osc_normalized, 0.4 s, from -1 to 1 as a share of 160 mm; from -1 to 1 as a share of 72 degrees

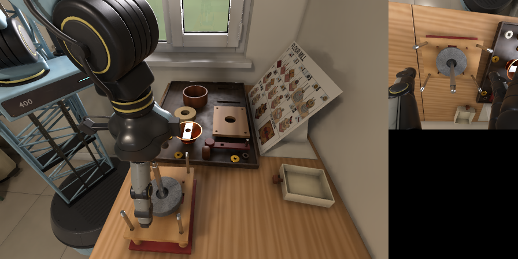R 697 -1 1031, -1 4 -100, -53 85 4, 152, tips 0 -93 176, 30 125 157, 0 90 179, -30 124 157. Camera 912 -141 1364, -46 60 -66, 81 59 -3

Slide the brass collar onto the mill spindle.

[-0.139, -0.083, 0.103, 0.000, 0.000, 0.004, -0.76, 0.000, 0.082, -0.004, 0.000, 0.000, 0.000, 0.000, -0.083, -0.004, 0.000, 0.000, 0.000]
